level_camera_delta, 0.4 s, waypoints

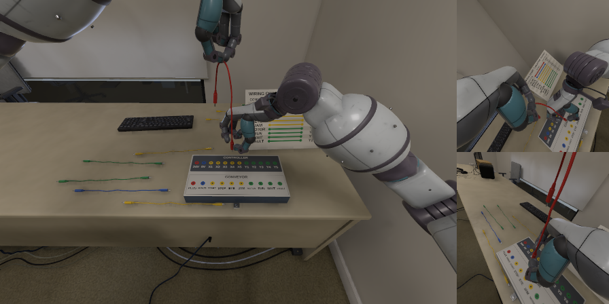R 11 362 387, -26 94 -20, -56 2 83, 12, tips 24 35 133, 26 81 135, 8 54 93. L -15 125 414, 1 100 -1, -57 -1 -82, 0, tips 24 -48 134, 28 -64 135, 9 -56 79. Base. Head 0 45. Camera 626, 0 71 71, 100 0 0

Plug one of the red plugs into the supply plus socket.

R500500500500500500497t500503500i500497500m500500500 L500500500500499500500t500496498i500504498m500501500 B501500500
